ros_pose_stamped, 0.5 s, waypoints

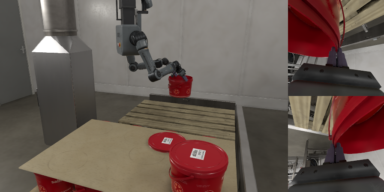R 570 -120 910, 63 1 -77, -1 100 0, 8. L 570 129 911, 64 0 -77, -1 100 -1, 8. Base. Camera -483 -2108 1412, 28 92 -29, 96 -29 0
right_pose: {position: {x: 0.5698, y: -0.1205, z: 0.9099}, orientation: {x: -0.002, y: 0.942, z: 0.003, w: 0.336}}
right_gripper: {position: 0.0078}
left_pose: {position: {x: 0.5703, y: 0.1289, z: 0.9107}, orientation: {x: -0.005, y: 0.940, z: -0.003, w: 0.340}}
left_gripper: {position: 0.0077}
base: {forward: 0.0000, left: 0.0000, turn_left: 0.000}

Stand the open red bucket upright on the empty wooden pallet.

right_pose: {position: {x: 0.5791, y: -0.1065, z: 0.7707}, orientation: {x: -0.002, y: 0.941, z: 0.002, w: 0.337}}
right_gripper: {position: 0.0011}
left_pose: {position: {x: 0.5793, y: 0.1429, z: 0.7714}, orientation: {x: -0.001, y: 0.940, z: -0.002, w: 0.341}}
left_gripper: {position: 0.0008}
base: {forward: -0.0001, left: -0.0002, turn_left: 0.000}
